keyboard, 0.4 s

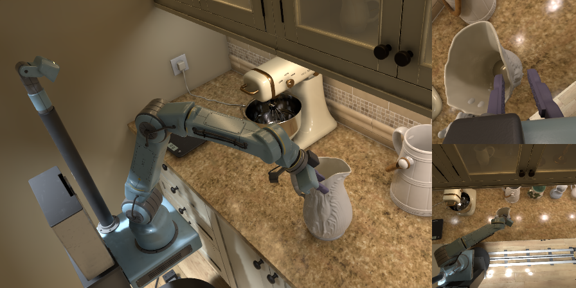R 125 792 799, 60 80 4, 2 4 -100, 32. Base. Camera 1036, -12 61 78, 98 20 0

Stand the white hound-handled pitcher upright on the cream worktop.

> d6 f8
